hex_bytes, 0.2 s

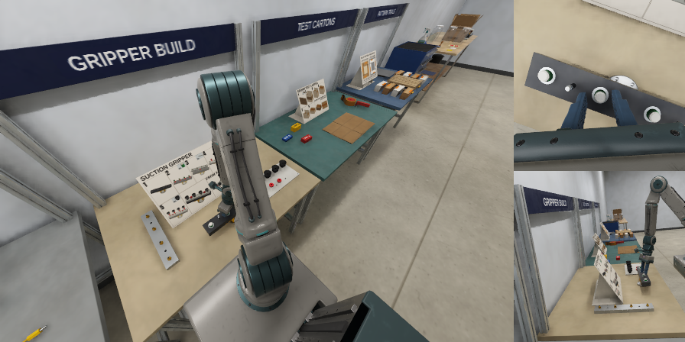R -141 712 413, -23 97 9, 38 0 92, 35. Base. Camera 826, 0 73 68, 100 0 0

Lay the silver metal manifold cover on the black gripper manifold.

8447E57A97FF7CE7FEB4C800800800
